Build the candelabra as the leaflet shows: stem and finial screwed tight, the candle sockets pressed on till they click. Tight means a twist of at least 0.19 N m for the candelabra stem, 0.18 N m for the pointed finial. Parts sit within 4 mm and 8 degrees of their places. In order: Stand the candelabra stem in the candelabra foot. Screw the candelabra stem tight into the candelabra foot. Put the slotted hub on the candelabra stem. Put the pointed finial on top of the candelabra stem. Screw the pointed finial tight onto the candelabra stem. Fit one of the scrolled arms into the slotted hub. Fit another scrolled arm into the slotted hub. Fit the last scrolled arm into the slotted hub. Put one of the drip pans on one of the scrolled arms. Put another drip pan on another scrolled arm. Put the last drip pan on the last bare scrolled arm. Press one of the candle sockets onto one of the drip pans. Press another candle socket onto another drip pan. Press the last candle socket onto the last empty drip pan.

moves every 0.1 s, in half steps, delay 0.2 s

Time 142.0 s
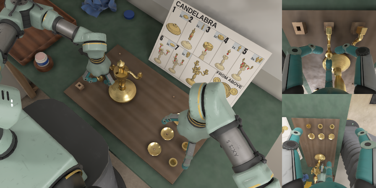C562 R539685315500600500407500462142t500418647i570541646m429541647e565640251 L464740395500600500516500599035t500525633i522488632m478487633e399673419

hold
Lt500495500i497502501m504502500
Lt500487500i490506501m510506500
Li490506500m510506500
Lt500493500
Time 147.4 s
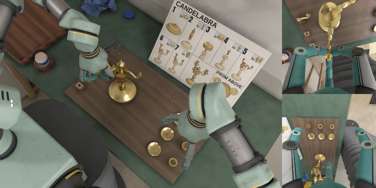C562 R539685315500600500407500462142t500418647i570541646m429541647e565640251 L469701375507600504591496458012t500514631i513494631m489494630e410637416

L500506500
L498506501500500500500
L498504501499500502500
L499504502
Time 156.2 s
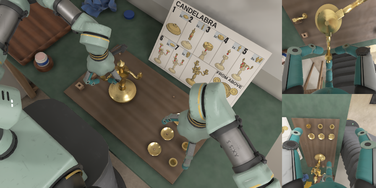C562 R539685315500600500407500462142t500418647i570541646m429541647e565640251 L471706376501600501591500458035t500525632i522488632m478487633e414640416

L494426500500486500500
L491412505500470500500
L483398513500450500500
L470400527499432498500
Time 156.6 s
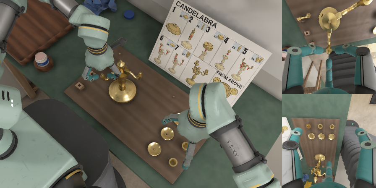C562 R539685315500600500407500462142t500418647i570541646m429541647e565640251 L471696376500600501594500465035t500525632i522488632m478487633e412633414

L450418545499420498500
L435452566498416499500
L430486584498416501500
L453512592498416501500
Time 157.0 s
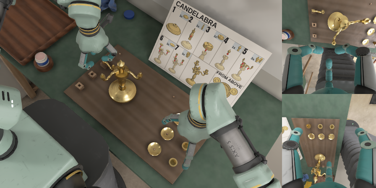C562 R539685315500600500407500462142t500418647i570541646m429541647e565640251 L464681383501600501600499509035t500525632i522488632m478487633e401627415

L497524594500416500500
L544540583500416500500
L578558570501418502500
L580580550501420502500
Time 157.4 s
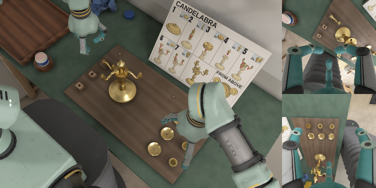C562 R539685315500600500407500462142t500418647i570541646m429541647e565640251 L461685399501600500583499556035t500525632i522488632m478487633e393631417

L566598536502420499500
L543616521502418499500
L526632511502416499500
L512636507502420499500
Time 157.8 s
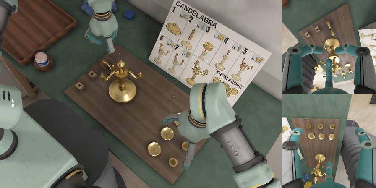C562 R540685315500600500407500462142t500418647i570541646m429541647e565640251 L474701406499600500547500588035t500525632i522488632m478487633e404642418

L505630503501428498500
L501608502499442498500
L498580501499458498500
L498550501500472500500
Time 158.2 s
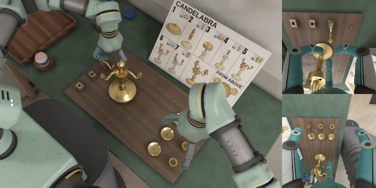C562 R539685315500600500407500462142t500418647i570541646m429541647e565640251 L476723407499600500505500600035t500525632i522488632m478487633e407659419

L499526498
L499510498502494499500
L498502499
L496500499
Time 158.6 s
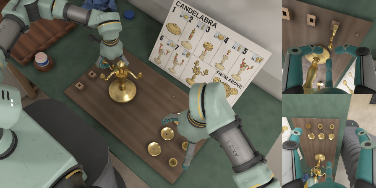C562 R539685315500600500407500462142t500418647i570541646m429541647e565640251 L476730408499600500493500600035t500525632i522488632m478487633e407664419

hold
L496498499
hold
hold
L499510504
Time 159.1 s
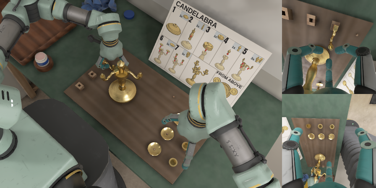C562 R539685315500600500407500462142t500418647i570541646m429541647e565640251 L476731408500600500493500600035t500525632i522488632m478487633e406664419

L501522510
L501536512
L500540508
L501538502
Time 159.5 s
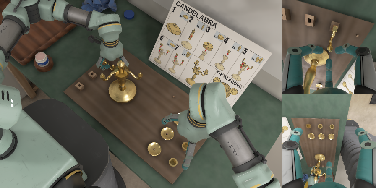C562 R539685315500600500407500462142t500418647i570541646m429541647e565640251 L476734409499600500493500600035t500525632i522488632m478487633e407666418

L500532500
L499520498
L498512499
hold
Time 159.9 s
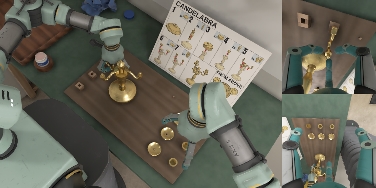C562 R539685315500600500407500462142t500418647i570541646m429541647e565640251 L476740409499600500493500600035t500525632i522488632m478487633e407670418

hold
hold
Lt500496500i497502500m504502500
Lt500488500i490506500m510506500
Li490506500m510506500
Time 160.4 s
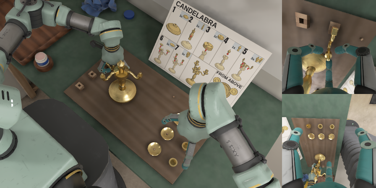C562 R539685315500600500407500462142t500418647i570541646m429541647e565640251 L476741409500600500493500600031t500523632i520488632m480488633e407671418

Lt500490500i490505500m509506500
Lt500502499i498501498m502501498
Lt500499496i493504493m506503494
Lt500494493i488507488m511506489
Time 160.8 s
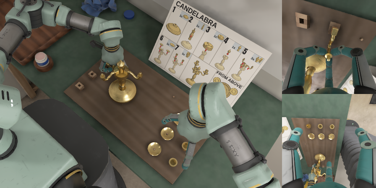C562 R539685315500600500407500462142t500418647i570541646m429541647e565640251 L476741409500600500493500600015t500515633i514492634m487493634e407671418

Lt500494495i490505492m509505493
Lt500492496i489506494m509505495
hold
Li490506494
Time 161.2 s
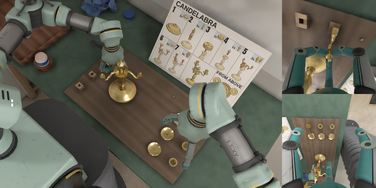C562 R539685315500600500407500462142t500418647i570541646m429541647e565640251 L476741410500600500493500600013t500515631i513493631m488494631e407671418

hold
hold
L498486499
L498476499
L498464499
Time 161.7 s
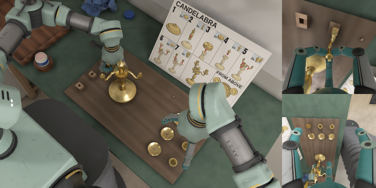C562 R539685315500600500407500462142t500418647i570541646m429541647e565640251 L476741409500600500493500600013t500515631i513493631m488494631e407670418

L498460499
L498460499t500492495i489507492m510506493
L498464499t500491494i487508490m512507491
L496476499t500489493i486509489m513508490
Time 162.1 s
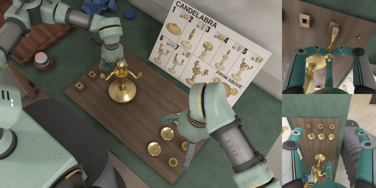C562 R539685315500600500407500462142t500418647i570541646m429541647e565640251 L476735409500600500493500600013t500515631i513493631m488494631e407667418

Li485509489m514508490
Li485509488m513508490
L498496499
hold
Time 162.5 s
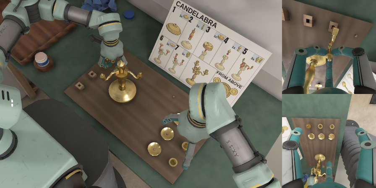C562 R539685315500600500407500462142t500418647i570541646m429541647e565640251 L476732409500600500493500600012t500515631i512494631m489494631e407665419

hold
L501476502500516500500
L503458503500536500500
L505454505498558501500
L505464503498574501500
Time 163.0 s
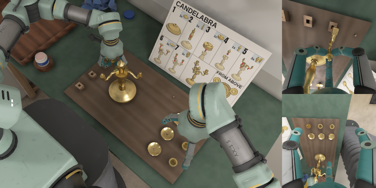C562 R539685315500600500407500462142t500418647i570541646m429541647e565640251 L477728410500600500505500600012t500515631i512494631m489494631e407663419

L503472503498584501500
L503472503498588499500
L505468503498590499500
L505464503498590499500
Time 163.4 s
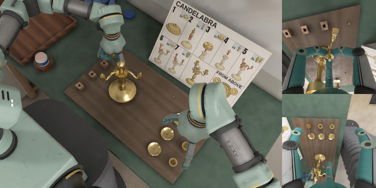C562 R539685315500600500407500462142t500418647i570541646m429541647e565640251 L478723411499600499552501586012t500515631i512494631m489494631e408657419

L507460504499590498500
L507458504499588498500
L507458502499588498500t500489492i486510488m512509491
L504456501498588499500
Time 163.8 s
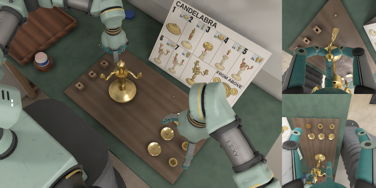C562 R539685315500600500407500462142t500418647i570541646m429541647e565640251 L479718411499600498585501553012t500515631i512494631m489494631e409650418

L504456501497590497500
L504456501497590497500
L506458500499590496500
L506458498499590496500
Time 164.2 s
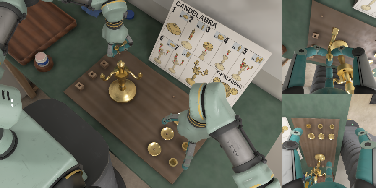C562 R539685315500600500407500462142t500418647i570541646m429541647e565640251 L480711411500600497600500503012t500515631i513494631m489494631e410644417

L506460498499590498500
L506458498497590497500
L505458495497590497500
L504458493497588497500
